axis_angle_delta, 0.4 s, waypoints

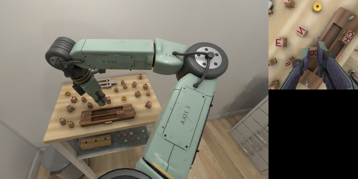R 614 60 81, 15 -22 -96, -84 -55 0, 15. Base. Camera 238 -16 473, 72 -14 -68, -19 -98 0

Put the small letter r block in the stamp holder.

position: -2.5 -2.3 0.1; rotation: 0.01 0.01 -1.00 16.3; gripper: 1.2
base: 0.0 0.0 0.0
